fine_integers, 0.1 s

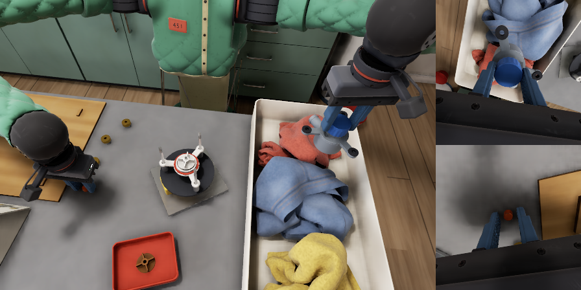R 741 -167 858, -1 0 -100, 0 -100 0, 28. L 648 377 1079, -1 0 -100, 17 -99 0, 40. Base. Camera 1002 172 1470, -57 -4 -82, -11 99 3
74144,-16719,85784,31397,6,-94,2780,64821,37746,107890,-31295,-2707,93,4003,0,0,0

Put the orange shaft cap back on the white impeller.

74133,-16674,85434,31401,24,-67,2780,64779,37803,107911,-31286,-2709,81,3005,2,-1,4
